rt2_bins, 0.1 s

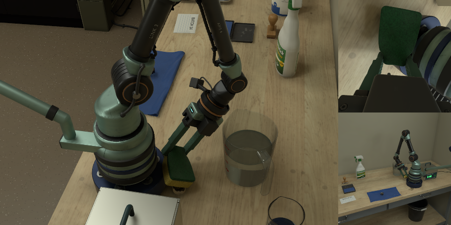R 52 -101 58, -28 54 -79, -42 67 61, 39. Camera -598 -287 825, 70 21 -69, 22 -97 -7

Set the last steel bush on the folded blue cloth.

0 128 128 127 130 129 130 138
